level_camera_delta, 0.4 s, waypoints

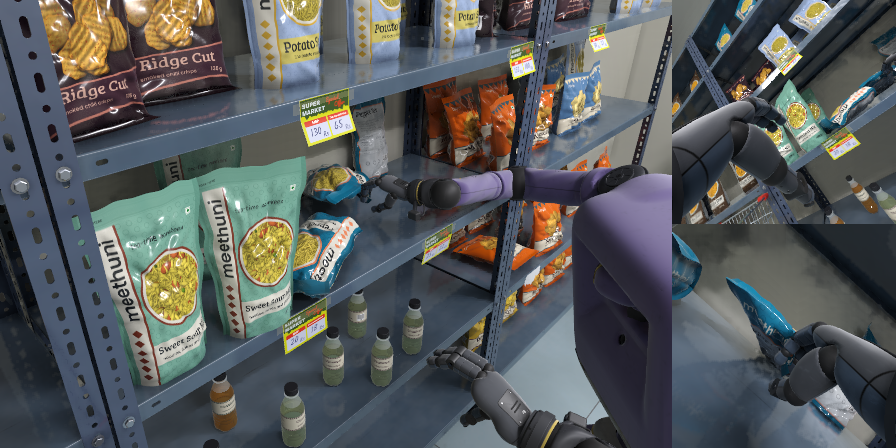R 85 585 1237, -55 74 38, -62 -67 41, 19, tips 16 23 105, 26 58 106, 7 58 106. L 166 573 577, -64 53 56, 42 85 -33, 83, tips 17 11 104, 26 -92 107, 7 -92 107. Camera 1547, 0 46 89, 100 1 0

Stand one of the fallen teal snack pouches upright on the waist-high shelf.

R525504477499501500501t500500500i500501500m500500501 L500500500
